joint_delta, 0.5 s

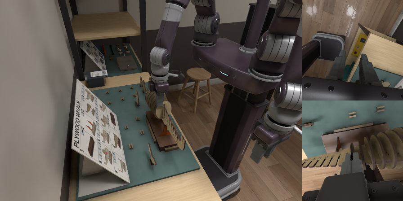R joints -27 33 29 90 0 29 37, 420 -8 197, 0 0 -100, -18 -98 0, 5. L joints 43 15 34 111 2 20 -135, 287 400 229, 1 -1 -100, 100 0 1, 32. Torso joints 861. Base. Camera 743 583 708, -35 -73 -59, -90 44 -1

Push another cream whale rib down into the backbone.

R500527512487500472499515 L500500500499500501501500 B500500500
